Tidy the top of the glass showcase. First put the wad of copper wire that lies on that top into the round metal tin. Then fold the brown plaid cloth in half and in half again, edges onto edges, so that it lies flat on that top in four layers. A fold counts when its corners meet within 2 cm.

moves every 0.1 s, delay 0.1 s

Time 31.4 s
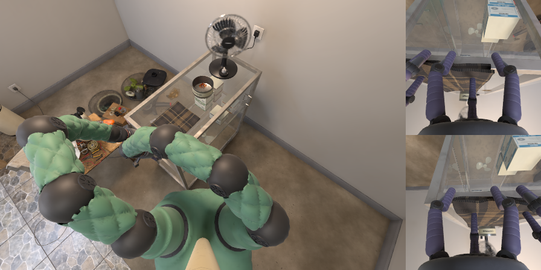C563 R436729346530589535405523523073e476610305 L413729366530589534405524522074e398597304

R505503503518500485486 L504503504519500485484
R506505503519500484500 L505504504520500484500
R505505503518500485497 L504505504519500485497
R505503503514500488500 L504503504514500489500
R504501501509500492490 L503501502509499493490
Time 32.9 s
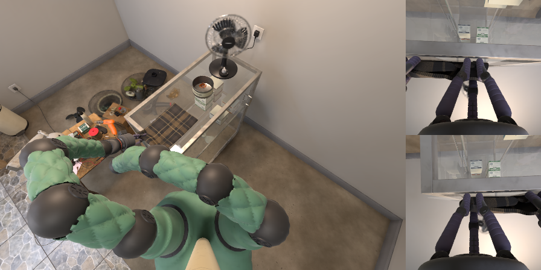C563 R437724348550564558413538532013e466623295 L414724367550564558413539532013e396607293

hold
hold
R502479499494500505500 L500478500494500506500
R502459499488500510500 L500458500488500511500
R503442500483500515500 L500442501484500515500
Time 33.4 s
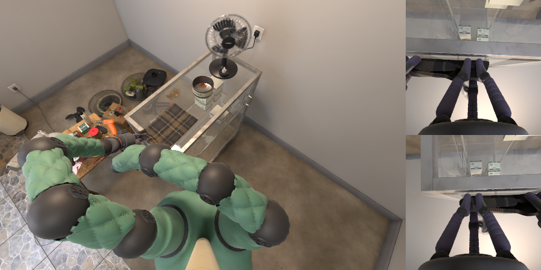C563 R437719348547569556412536530012e469615296 L415720367547569555412537530012e398601292

R505439500481501516500 L503438502482500516500
R507443503482501515500 L505442505483500515500
R508448507484501513500 L506447508484500514500
R510454510485501512500 L508452512485500514500
R516465517485500512500 L514463519486500514500
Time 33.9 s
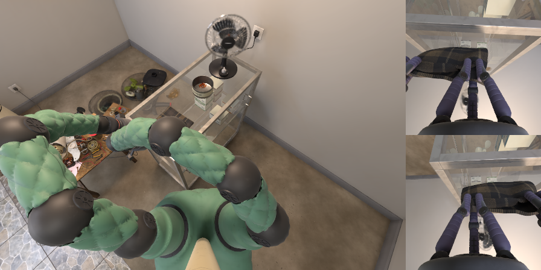C563 R438698350531587537406524523012e483589302 L416698369533587536406525523012e405576293

R523475524485500513500 L521473526486500514500
R530487531484500513500 L527486532485499514500
R534502536483501515500 L531501538483499516500
R536516539482501516500 L533516541482499517500
R535529538481501517500 L533529540481499518500
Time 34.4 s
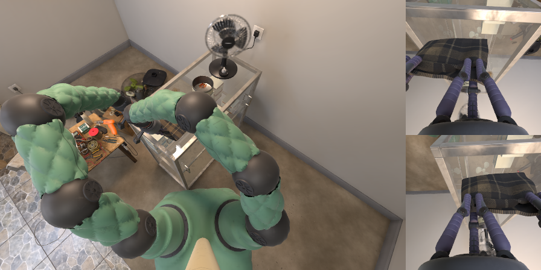C563 R449694362514598516402511519012e500583315 L426695382516598515403512520012e415576307

R530532533483500515500 L528531534484499517500
R521524520488500510500 L519522521490500512500
L510510509495500507500
R504503500498500502500
hold
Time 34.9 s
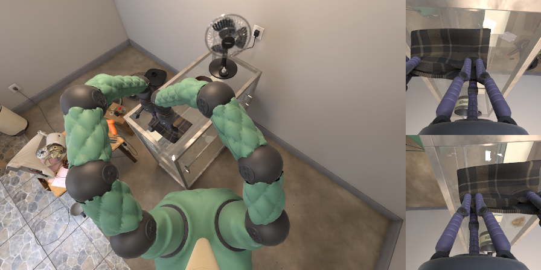C563 R456703370500600501402500518012e508588323 L433703389501600500402501518011e424587319

hold
R502500499
R503500500 L501499502
R507505505 L506504507
R512511513 L512510515
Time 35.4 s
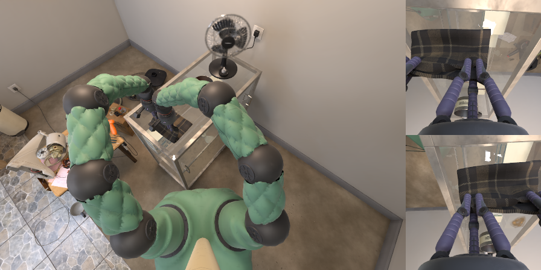C563 R456703371500600501402500518012e510589325 L434704391500600500402500518011e426588321

R517517519499501500500 L517516521
R520521523 L519520525500501501500
R520524523 L519522525
R519525521 L518524524501501500500
R517528518 L516526520
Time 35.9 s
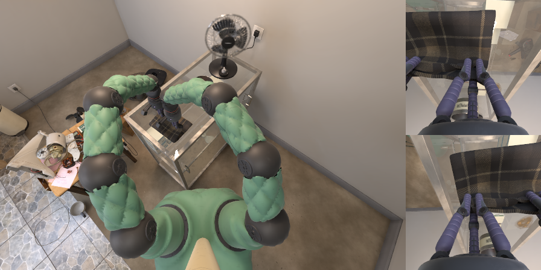C563 R463712380500600500402500519011e512596331 L440712400500600499402500519011e431599329

R515528516500501499520 L515527518501501500520
R511521511 L511519513
R507511505500500500540 L507509507501500500540
R504502501500500500540 L503500502501500500540
R502498498500500500540 L501496499501500500540
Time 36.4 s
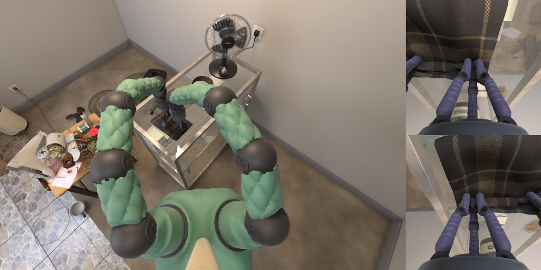C563 R467719385500600500402500519027e513603334 L444719405500600500402500520018e434607333

R501495499501500500540 L501495498500500500540
R500494499501500500525 L501495499500500500537
L501495499
hold
hold
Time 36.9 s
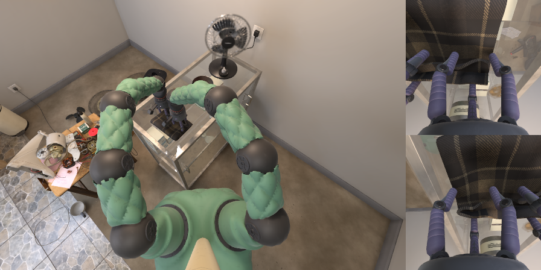C563 R467718385500600500402500520069e514602334 L444718405501600500402501520068e434607333

hold
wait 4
R506500497504499496512 L503499497505496497500
R511501495508499492500 L504501496509492493500
R512501495511499490500 L505502496512487491500
R511500496512499490500 L505502497513484491500
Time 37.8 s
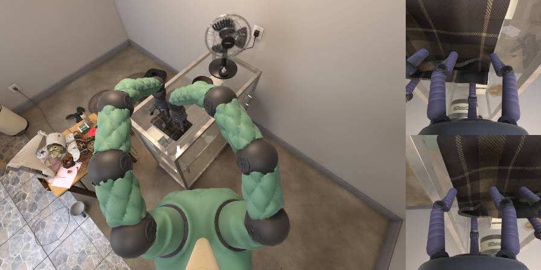C563 R468719384505600505402504519069e512601332 L445718404504600506401504515068e432604330

R509500500510499492500 L506501501510482493500
R510500505 L507500504507483496500
R511499509504500497500 L509499508504488498500
R512498510 L511498509
R511496509 L510495508501500500500
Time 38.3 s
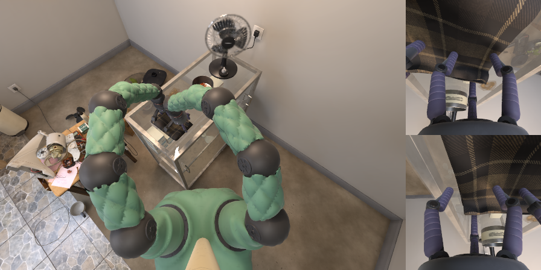C563 R472719386513598515402510519081e512601331 L447719406509598518401510496068e431602329

R510494508 L509493505500505500500
R508492507 L508490504500508500500
R508492507 L509490504500511500500
R509493508 L511491507500512500500
R511495510 L513494508500513500500
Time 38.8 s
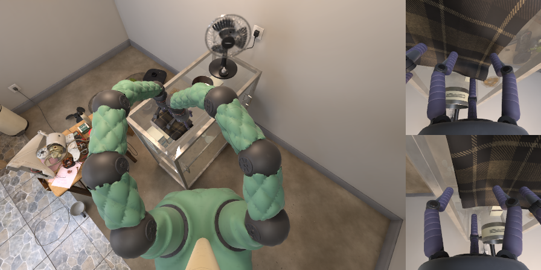C563 R475717389514598516402511519081e514600332 L450717409510598518401510501068e433602330

R511499511 L514499509500513500500
R511503511 L514503509500512500500
R510506509 L512506510
R509507507 L511507509
R507506505 L508507507501502500500
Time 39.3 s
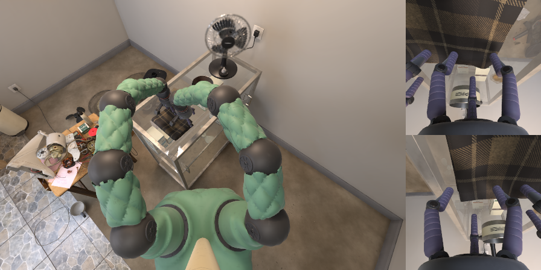C563 R479718394514598516402511519081e516602334 L455718413513598516402510518068e436607333

R505506503 L505506504
hold
R501500499 L501500499
R501492499 L501493499
R501483499 L501484499
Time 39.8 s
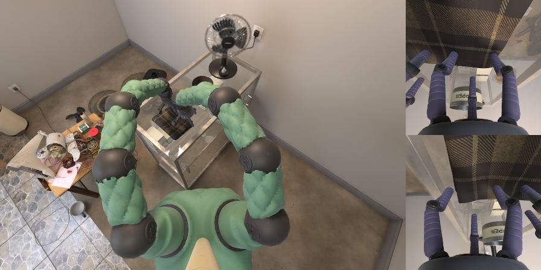C563 R480720395514598516402511519081e517604335 L456720415513598516402510519068e437609334

R501469499 L501469499
R501460498 L501459498
R501465499 L501464498
R501478498
hold
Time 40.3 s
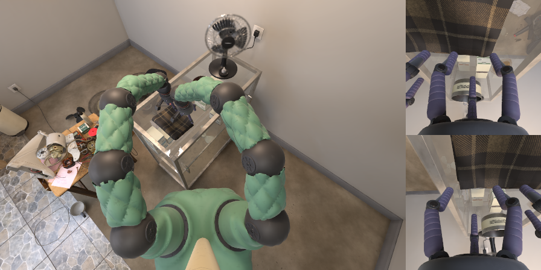C563 R480710395514598517402510519081e518597332 L456710415513598517402510519068e436602331

hold
hold
hold
hold
hold
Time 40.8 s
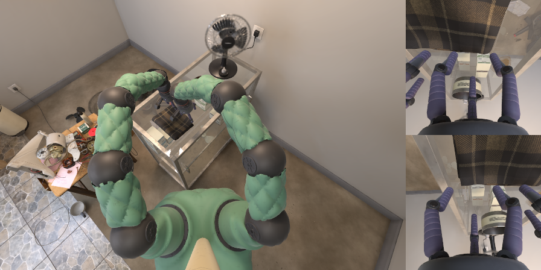C563 R480708395514598516402511519081e518596332 L456708415513598516402510519068e437601331

hold
L500498499
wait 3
L501498498
hold
hold
R508485487 L484488505
R516471475500500500507 L467478511500500500512
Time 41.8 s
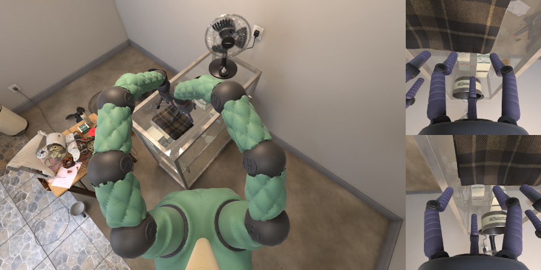C563 R480708395514598516402511519081e518595332 L456708415513598516402510519068e436601331

R523461464 L451473516
R527461457500500500514 L444474517500500500523
R529464454 L441480518
R530468453499500500522e528459473 L439483520500500500524
R532471451e528461473 L439488520
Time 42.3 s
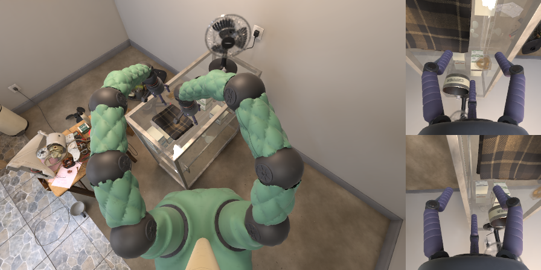C563 R488696383513598517402510519086e527580324 L438700421514598516402510519091e429602331

R531474452 L441490519
R523482464 L457493512
R514490478
hold
R503498496
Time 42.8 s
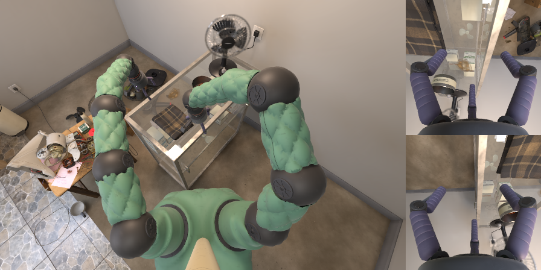C563 R498687368513598517402510519102e537567313 L418697428514598516402511519102e424614334

L500498499
hold
hold
L501498498
hold
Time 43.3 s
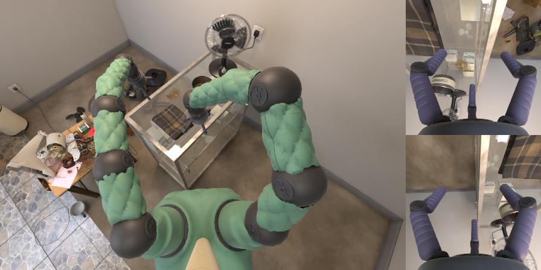C563 R498687367513598516402510519102e537567313 L417697428514598516402511519102e424614334

hold
hold
hold
hold
hold
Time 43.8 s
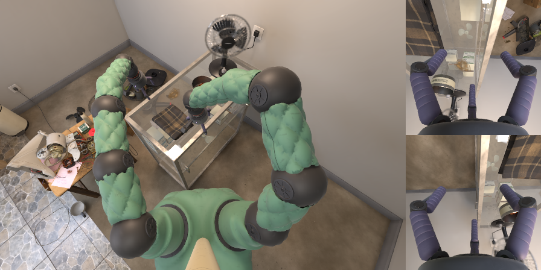C563 R498687367514598516402510519102e537567313 L417697428514598516402511519102e424614334

done
